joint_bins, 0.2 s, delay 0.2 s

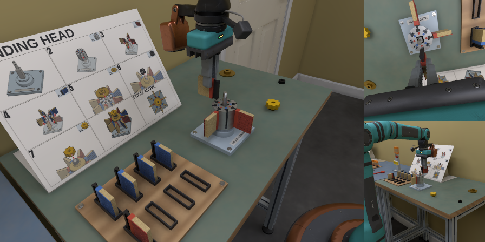R joints -44 -7 103 0 83 19, 442 364 142, 0 0 -100, -42 91 0, 10. Camera -6 640 408, 74 -33 -59, -43 -90 -4

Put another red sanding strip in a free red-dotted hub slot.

128 128 129 128 127 128 0
